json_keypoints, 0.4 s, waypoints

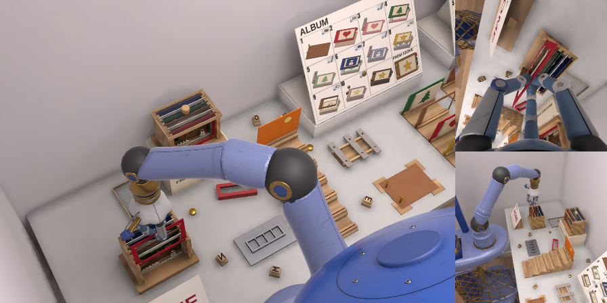R 483 175 210, -8 1 -100, 99 -11 -8, 0, tips 0 -8 146, 5 4 145, -6 4 145. Base. Camera -142 461 1424, 47 -37 -80, -63 -78 0
{"arm": {"points": [492.2, 173.2, 329.6, 472.8, 176.0, 210.8, 492.6, 173.8, 209.1], "thumb": [0.0, -8.5, 146.5], "index": [5.2, 4.1, 145.2], "middle": [-5.9, 4.0, 145.3]}, "base": [0.0, 0.0, 0.000]}

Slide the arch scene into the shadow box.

{"arm": {"points": [492.0, 167.8, 319.6, 472.5, 173.3, 200.9, 492.3, 171.1, 199.3], "thumb": [0.0, 4.5, 139.5], "index": [-8.1, -4.7, 135.5], "middle": [7.7, -4.6, 135.5]}}
